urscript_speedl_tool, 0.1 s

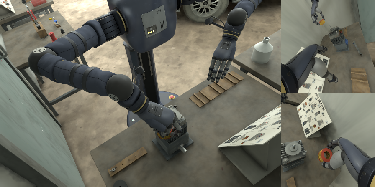R -16 589 364, 0 100 -1, 95 0 -32, 45, tips 15 14 125, 24 75 125, 6 74 125, -10 43 56, -22 42 51. L 215 647 667, -14 98 -13, 50 18 85, 96, tips 15 14 122, 21 -109 123, 4 -109 124, -13 -109 121, -28 -107 100. Base. Camera 894, -12 74 66, 99 16 0

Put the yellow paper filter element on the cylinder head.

speedl(in_tool([0.162, -0.023, -0.026, 0.00, 0.00, 0.00]), a=5) # right
rq_move(173) # right
set_thumb([0.000, 0.000, 0.000]) # right
set_index([0.000, 0.000, 0.000]) # right
set_middle([0.000, 0.000, 0.000]) # right
set_ring([0.000, 0.000, 0.000]) # right
set_little([0.000, 0.000, 0.000]) # right
speedl(in_tool([0.000, 0.000, 0.000, 0.00, 0.00, 0.00]), a=5) # left
rq_move(0) # left
set_thumb([0.000, 0.000, 0.000]) # left
set_index([0.000, 0.000, 0.000]) # left
set_middle([0.000, 0.000, 0.000]) # left
set_ring([0.000, 0.000, 0.000]) # left
set_little([0.000, 0.000, 0.000]) # left
set_base([0.000, 0.000, 0.00])
